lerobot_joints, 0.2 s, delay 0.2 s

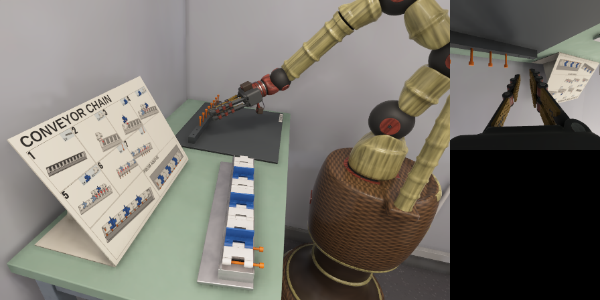R joints 13 -22 63 99 106 46 -139, 616 56 111, 74 53 -42, -59 81 -2, 22. Torso joints 104. Camera 310 915 485, 24 -83 -51, -95 -32 6
{"j1.pos": 13.4, "j2.pos": -21.8, "j3.pos": 63.2, "j4.pos": 99.3, "j5.pos": 105.9, "j6.pos": 45.5, "j7.pos": -139.2, "grip.pos": 17, "t1.pos": 104.1}

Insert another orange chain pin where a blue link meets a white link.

{"j1.pos": 13.4, "j2.pos": -21.6, "j3.pos": 68.8, "j4.pos": 95.1, "j5.pos": 119.4, "j6.pos": 42.5, "j7.pos": -144.7, "grip.pos": 17, "t1.pos": 104.1}
